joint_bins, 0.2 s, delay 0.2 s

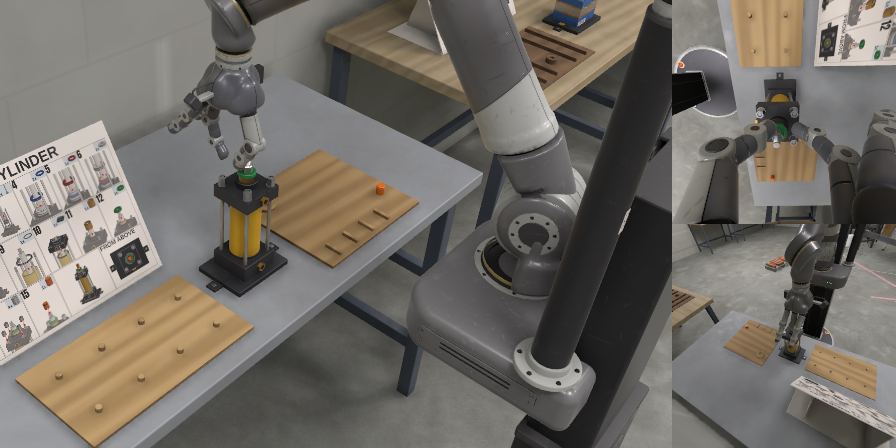R joints -19 26 -16 100 -9 65 -14, 602 62 270, 0 0 -100, 100 -7 0, 20, tips 0 -23 176, 30 119 162, 0 21 178, -30 123 159. Torso joints 831. Base. Camera -253 967 1101, 44 -65 -62, -78 -62 10

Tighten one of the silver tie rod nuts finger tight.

135 124 138 135 124 122 88 34 128 128 128 128 128 128 128 128 128 128 128 128 128 128 128 128
